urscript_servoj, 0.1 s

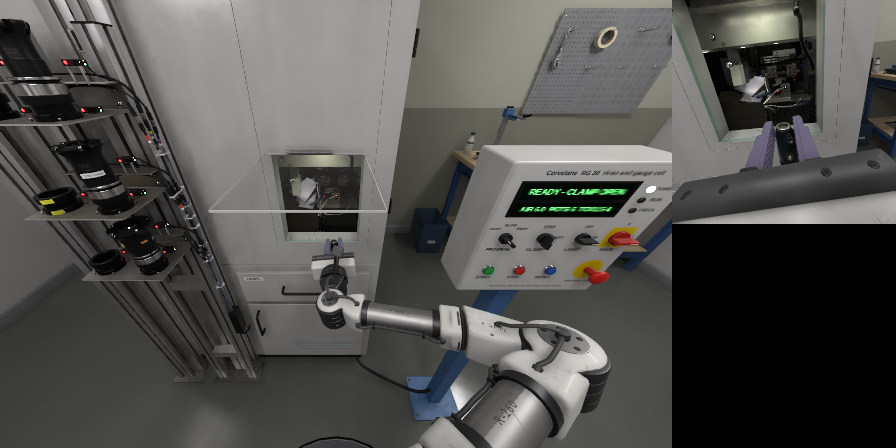R joints 67 89 -108 137 -17 -72 -85, 778 5 194, 100 0 0, 0 -99 12, 25. Torso joints 680. Base. Head 0 34. Camera 259 0 619, 82 0 -57, 0 -100 0
servoj([1.1676, 1.5496, -1.8791, 2.3940, -0.3036, -1.2604, -1.4906])
rq_move(197)
set_torso([0.680])
set_base([0.000, 0.000, 0.0000])
set_head([0.0001, 0.6021])

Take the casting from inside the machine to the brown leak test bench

servoj([1.1631, 1.5506, -1.8767, 2.3984, -0.3034, -1.2687, -1.4948])
rq_move(255)
set_base([-0.007, 0.007, 0.0217])
